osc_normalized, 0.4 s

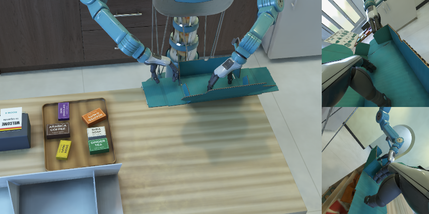R 426 -183 834, 23 21 -95, 11 96 24, 52, tips 15 13 124, 21 80 125, 4 80 125. L 478 37 816, 2 -1 -100, -39 92 -1, 88, tips 15 6 124, 21 -98 126, 4 -97 125. Base. Camera 1845 -529 2222, -67 16 -73, 18 98 5

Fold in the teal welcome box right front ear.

[0.013, 0.146, -0.003, -0.011, 0.413, -0.013, -0.09, 0.000, 0.000, 0.000, 0.000, 0.000, 0.000, 0.000, 0.000, 0.000, 0.000, 0.000, 0.000, 0.000, 0.000, 0.000, -0.79, 0.000, 0.000, 0.000, 0.000, 0.000, 0.000, 0.000, 0.000, 0.000, 0.000, 0.000, 0.000]
